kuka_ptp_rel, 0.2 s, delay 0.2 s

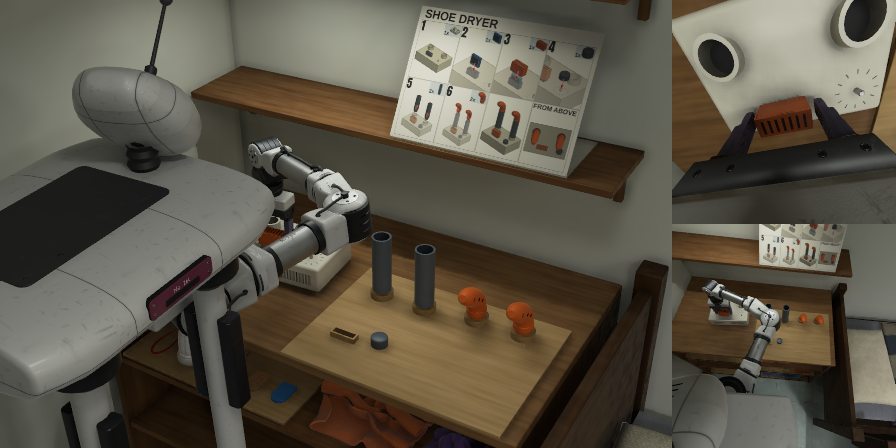R joints 25 95 -91 92 95 -89 64, 755 195 922, 0 0 -100, 4 -100 0, 80. Torso joints 641. Base. Camera -778 -937 2064, 73 46 -51, 51 -86 -3

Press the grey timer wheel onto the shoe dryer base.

PTP_REL {A1 1.52, A2 2.88, A3 2.55, A4 0.52, A5 3.07, A6 -2.36, A7 -0.14}
